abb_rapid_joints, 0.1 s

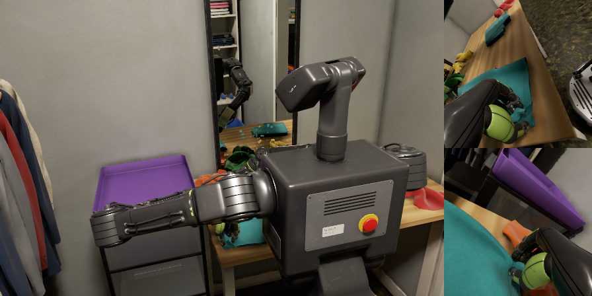R joints 75 3 -95 44 118 -38 -50, 596 97 827, 5 15 -99, 30 94 16, 15, tips 15 32 124, 21 62 125, 4 62 125, -12 62 121, -27 62 109. L joints 48 71 -75 125 83 -44 -29, 327 189 824, 0 0 -100, -26 97 0, 21, tips 16 -27 125, 20 -64 125, 4 -63 125, -13 -62 121, -28 -64 109. Torso joints 409. Base. Camera -602 375 1580, 90 -18 -40, -22 -97 -6
T_ROB_R: MoveAbsJ [74.8,2.8,-94.9,44.1,117.9,-38.3,-49.9], vmax, fine, tool0;
T_ROB_R: g_MoveTo 15.3;
T_ROB_R: Set_thumb [14.7,31.7,123.9];
T_ROB_R: Set_index [20.7,61.9,125.2];
T_ROB_R: Set_middle [4.0,62.2,125.0];
T_ROB_R: Set_ring [-12.4,61.7,121.3];
T_ROB_R: Set_little [-27.5,62.3,109.4];
T_ROB_L: MoveAbsJ [48.3,71.3,-74.7,125.1,82.5,-43.9,-29.4], vmax, fine, tool0;
T_ROB_L: g_MoveTo 21.0;
T_ROB_L: Set_thumb [16.4,-27.5,124.6];
T_ROB_L: Set_index [20.1,-64.0,124.6];
T_ROB_L: Set_middle [4.1,-63.0,124.8];
T_ROB_L: Set_ring [-12.7,-62.0,121.4];
T_ROB_L: Set_little [-27.9,-63.7,109.5];
Set_torso [408.5];
Set_base [0.0,0.0,0.0];

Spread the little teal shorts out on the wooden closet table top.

T_ROB_R: MoveAbsJ [75.1,3.0,-95.1,44.9,117.6,-38.1,-49.2], vmax, fine, tool0;
T_ROB_R: g_MoveTo 23.0;
T_ROB_R: Set_thumb [15.0,27.7,124.7];
T_ROB_R: Set_index [20.7,65.6,125.4];
T_ROB_R: Set_middle [3.9,66.2,125.0];
T_ROB_R: Set_ring [-12.4,66.3,121.3];
T_ROB_R: Set_little [-27.5,68.3,109.4];
T_ROB_L: MoveAbsJ [48.3,71.9,-74.5,125.3,83.2,-43.9,-29.9], vmax, fine, tool0;
T_ROB_L: g_MoveTo 27.8;
T_ROB_L: Set_thumb [15.6,-26.0,124.6];
T_ROB_L: Set_index [21.1,-70.0,125.7];
T_ROB_L: Set_middle [4.1,-68.9,125.8];
T_ROB_L: Set_ring [-12.6,-69.0,121.4];
T_ROB_L: Set_little [-27.9,-70.7,109.5];
Set_base [0.2,0.0,0.0];
